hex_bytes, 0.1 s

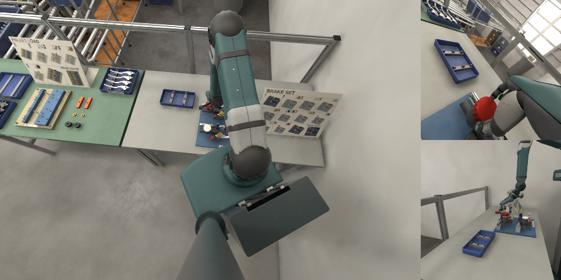R -3 865 585, 0 100 0, -20 0 98, 33, tips 15 12 125, 16 76 125, 6 45 63. Base. Head -25 68. Camera 1002, 0 93 37, 100 0 0

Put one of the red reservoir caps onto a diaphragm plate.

7FA802812800800800CFD800800800800800800800800800800800800800800
